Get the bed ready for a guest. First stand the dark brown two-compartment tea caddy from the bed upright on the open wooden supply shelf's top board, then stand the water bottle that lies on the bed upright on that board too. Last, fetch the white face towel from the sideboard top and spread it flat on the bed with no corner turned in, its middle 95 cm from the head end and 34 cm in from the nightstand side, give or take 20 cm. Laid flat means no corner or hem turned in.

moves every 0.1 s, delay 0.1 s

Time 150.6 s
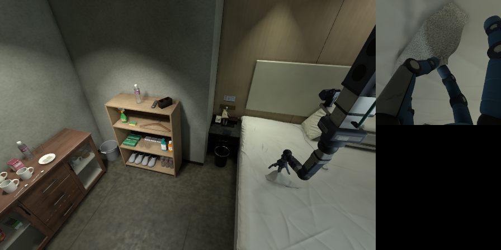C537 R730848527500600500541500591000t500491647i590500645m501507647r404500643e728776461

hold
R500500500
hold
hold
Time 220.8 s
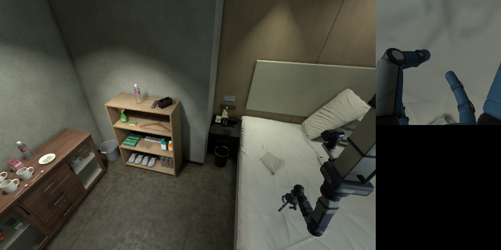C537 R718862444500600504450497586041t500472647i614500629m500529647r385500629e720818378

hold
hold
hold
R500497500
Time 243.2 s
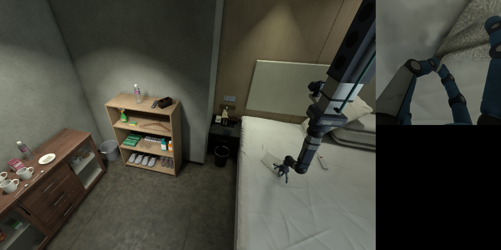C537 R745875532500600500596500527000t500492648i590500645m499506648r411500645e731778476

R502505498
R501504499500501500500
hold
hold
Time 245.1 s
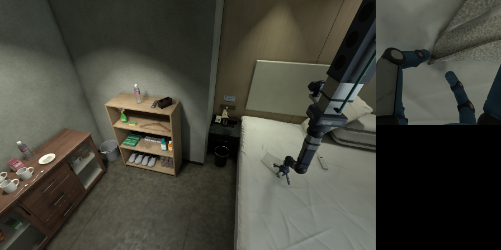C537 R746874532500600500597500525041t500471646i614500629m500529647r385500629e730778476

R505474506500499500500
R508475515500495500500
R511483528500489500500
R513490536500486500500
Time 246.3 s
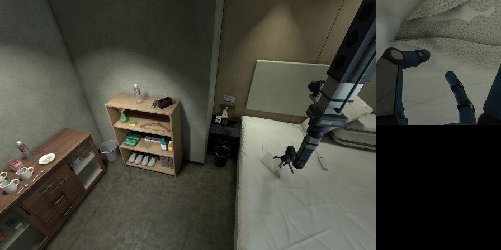C537 R755861552500600500586500551041t500471646i614500629m500529647r385500629e734780491

Rm500509500
Rm500514502
Rm500516503
Rm500516502
Rm500516501
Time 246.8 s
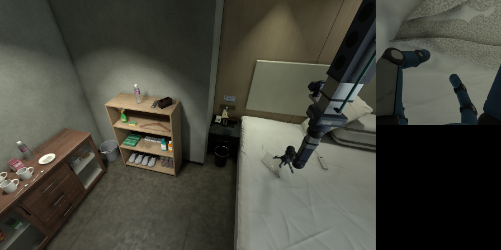C537 R755861552500600500586500551058t500471646i614500629m500545649r385500629e734780491

Rm500516500
Rm500516499
Rm500517498
Rm500516497
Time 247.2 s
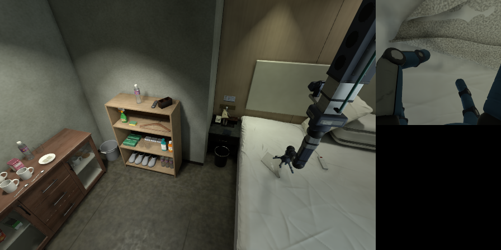C537 R754861552500600500586500551077t500471646i614500629m500564649r385500629e734780491

Rm500516497
Rm500516496
Rm500516495
Rm500516494
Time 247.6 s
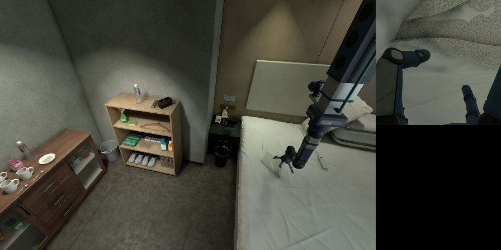C537 R754861552500600500586500551096t500471646i614500629m500583645r385500629e734780491

R495505497500497500500m500516493
R489510493500493500500m500515492
R485512489500491500500m500514492
R485514488500491500500m500511494
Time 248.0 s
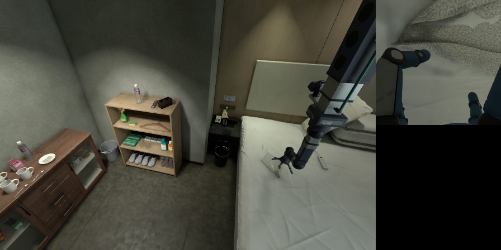C537 R750864549500600500581500558114t500472646i614500629m500601636r385500629e734780489

R488517491500493500500m500507496
R492519493501495500500m500506496
R497521497501497500500m500506496
R502521500
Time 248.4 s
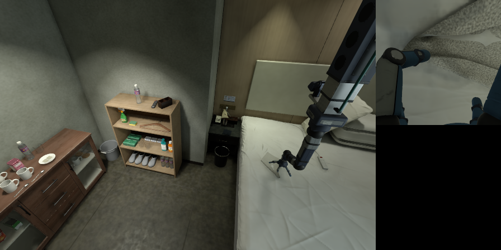C537 R747873546500600500576500565123t500472646i614500629m500610631r385500629e734780488

R510514508m500504497
R516506512m500503498
R519502513500498500500
R520500514500497500500
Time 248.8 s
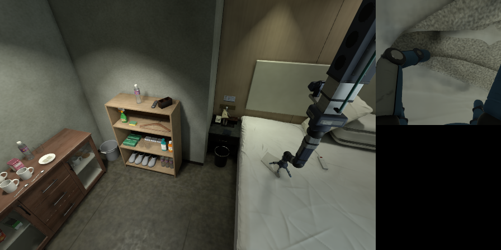C537 R753877550500600500576500566127t500472646i614500629m500615628r385500629e736780495

R520499515500496500500
R519500515500495500500
R519500515500495500500
R519500515500495499500
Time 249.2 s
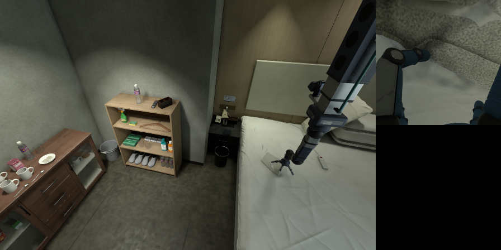C537 R761877557499600500571500571128t500471646i614500629m500615628r385500629e739779504

R517499514500496499500
R513499511500498500500
R508500507500499500500
hold
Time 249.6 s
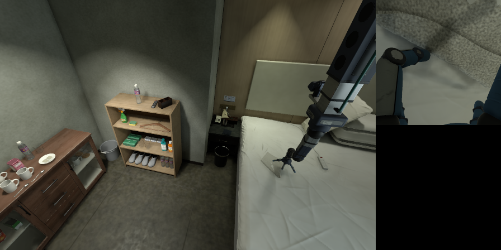C537 R767877562500600500568500573128t500471646i614500629m500615628r385500629e743778511

hold
hold
R500491499500505500500m500474517
R499483497500512500500m500466519
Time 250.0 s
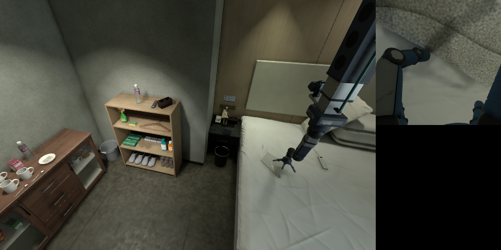C537 R767875562500600501570500571124t500472646i614500629m500611631r385500629e742778510

R494478491499520500500m500466515
R489476487499526500500m500477506
R483485482500530500500m500485501
R478495479500533500500m500488500
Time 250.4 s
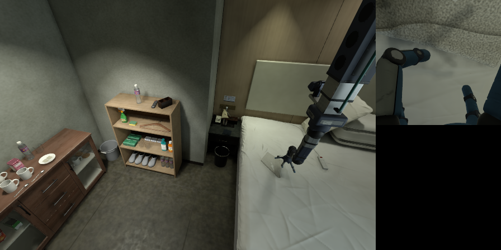C537 R763866557500600500591500541087t500472646i614500629m500575647r385500629e737780499

R475499477500534500500m500488500
R477499477500533500500m500489500
R479498476500532501500m500489500
R482497478500529501500m500489500
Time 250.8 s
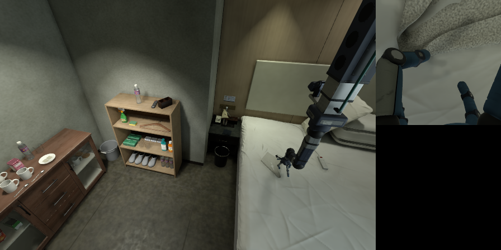C537 R753866547500600500600500492074t500472646i614500629m500561646r385500629e733780487

R487497482500523500500m500488500
R491497488500516500500m500488500
R495499494500509500500m500488500
Rm500488500
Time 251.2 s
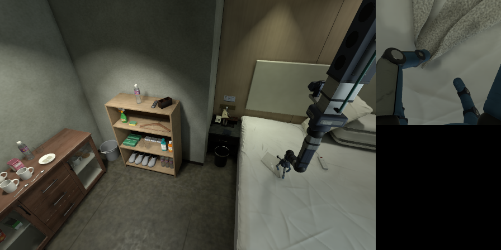C537 R748864541500600500594500466060t500471646i614500629m500547646r385500629e732779480

R500500500m500488500
Rm500488500
Rm500488500
Rt500504499i499500501m500495499r501500501
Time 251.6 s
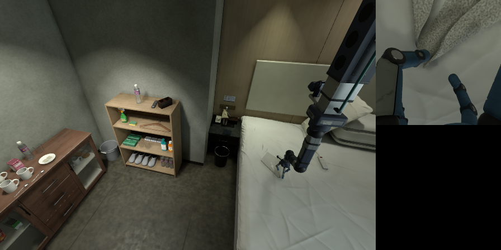C537 R748864541500600500594500466046t500472646i614500629m500534647r385500629e732779480

Rt500512496i498500502m500486495r505500504
R501505501t500499500i501500500m500499500r500501500
R501514502t500499500i501500500m500497500r499500500
R502520503t500493502m500503502
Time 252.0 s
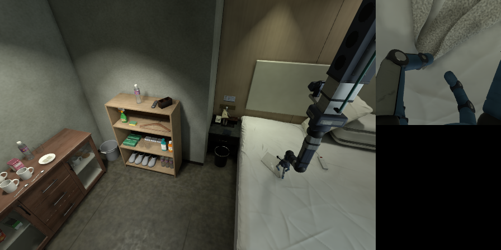C537 R749867541500600500594500466037t500475645i615500629m500527645r386500630e732779482

R502521504m500501501
R501519502m500501501
R501515501i501500499r499500499
R501509500r498500498
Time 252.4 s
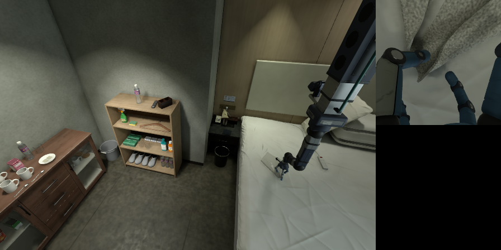C537 R749876542500600500594500466041t500472646i613500630m500528646r387500631e733780487

hold
hold
hold
hold
R500501500
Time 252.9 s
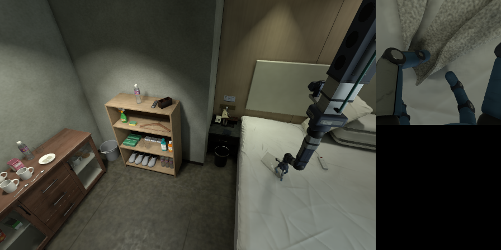C537 R749876542500600500594500466041t500472646i613500630m500528646r387500631e733780487

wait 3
Rt500501500m500498500r498500498
Rt500504500m500496500
Rm500496500
Rt500504500m500495500
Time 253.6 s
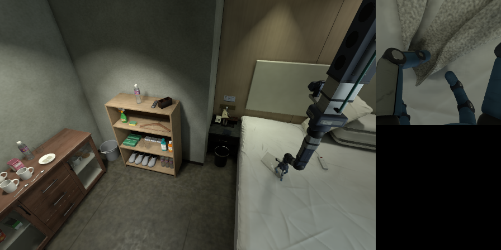C537 R749877542500600500594500466036t500474646i613500630m500526646r388500631e733780487

Rt500504500m500495500
Rt500504500m500495500
Rt500504500m500495500
Rt500504500m500495500
